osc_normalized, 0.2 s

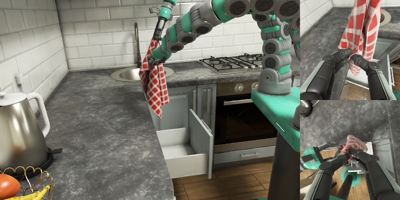R 687 -176 1190, 36 24 -90, 14 -97 -20, 0, tips 0 -6 145, 12 4 147, -12 4 147. L 705 -90 1069, 47 -68 -57, -87 -47 -15, 0, tips 0 7 146, 12 -3 147, -12 -4 147. Camera 598 1085 1324, 11 -93 -36, -99 -9 -6

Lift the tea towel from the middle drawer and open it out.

[-0.009, 0.019, 0.004, -0.113, -0.091, 0.300, 1.00, 0.000, 0.000, 0.000, 0.000, 0.000, 0.000, 0.000, 0.000, 0.000, -0.041, 0.070, 0.012, 0.055, -0.028, 0.054, 1.00, 0.000, 0.000, 0.000, 0.000, 0.000, 0.000, 0.000, 0.000, 0.000]
